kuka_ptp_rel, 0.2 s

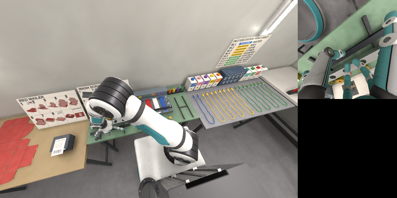R joints -58 43 109 -22 24 77, 369 418 45, 18 0 -98, 98 0 18, 28, tips 0 -22 147, 112 -36 129, 13 18 147, -13 18 146, -112 -37 129. Torso joints 756. Base. Head -14 54. Camera 12 172 872, 56 -15 -81, -25 -97 0

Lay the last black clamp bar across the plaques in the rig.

PTP_REL {A1 0.07, A2 0.94, A3 -0.61, A4 -0.29, A5 -0.32, A6 0.25}
GRIP(28.3)
